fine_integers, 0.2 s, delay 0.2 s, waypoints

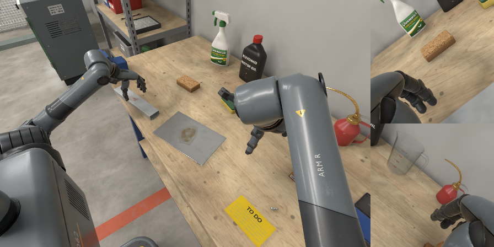R 601 -76 1100, 0 0 -100, 100 0 0, 96, tips 17 -13 122, 29 106 124, 6 107 125, -18 107 121. L 432 494 961, 1 0 -100, -97 -22 -1, 69, tips 17 -4 124, 27 -90 125, 6 -90 125, -16 -90 121. Camera 254 -263 1535, 34 60 -73, 85 -53 -4
60064,-7644,110042,-22213,-22208,8,9600,1682,-1267,12194,2905,10594,12350,560,10698,12462,-1797,10677,12109,43172,49351,96094,-24558,19572,-142,6950,1678,-382,12404,2747,-8970,12505,560,-8994,12458,-1649,-9044,12104

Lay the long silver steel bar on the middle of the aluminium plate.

60045,-7646,110059,-22213,-22210,4,9600,1682,-1267,12195,2905,10593,12350,560,10697,12462,-1797,10676,12109,42832,49407,94659,-24562,19577,-133,6982,1686,-349,12402,2737,-8966,12508,560,-9014,12459,-1657,-9027,12104
